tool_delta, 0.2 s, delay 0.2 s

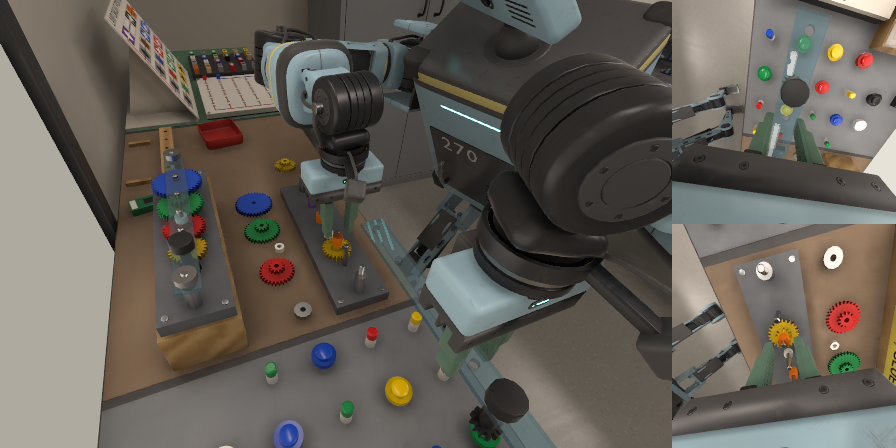R 22 380 423, 0 100 0, -93 0 -38, 28. L 132 286 155, 0 100 0, -93 0 -38, 29. Base. Camera 458, 3 66 75, 100 -5 0

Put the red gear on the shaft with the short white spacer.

R499568473500500500534 L500500500500500500489
